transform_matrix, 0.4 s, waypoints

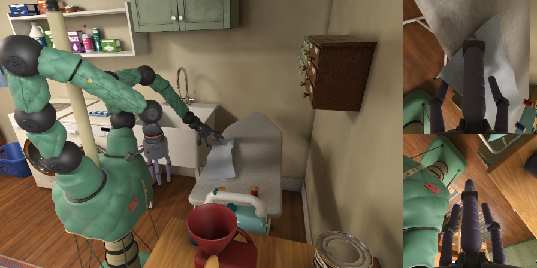R 360 -91 1053, 1 0 -100, 99 -17 1, 50. L 427 527 879, 72 13 -68, 68 11 73, 87. Camera 737 -728 1544, -29 86 -42, 95 30 -5
right matrix: 0.171 0.985 0.008 0.360 0.985 -0.171 0.001 -0.091 0.002 0.008 -1.000 1.053; gripper: 0.050
left matrix: -0.167 0.676 0.718 0.427 0.986 0.111 0.125 0.527 0.005 0.729 -0.685 0.879; gripper: 0.087

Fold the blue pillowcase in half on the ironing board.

right matrix: 0.175 0.985 0.002 0.358 0.985 -0.175 -0.004 -0.093 -0.004 0.003 -1.000 1.054
left matrix: -0.166 0.692 0.702 0.425 0.986 0.110 0.125 0.526 0.010 0.713 -0.701 0.906; gripper: 0.054
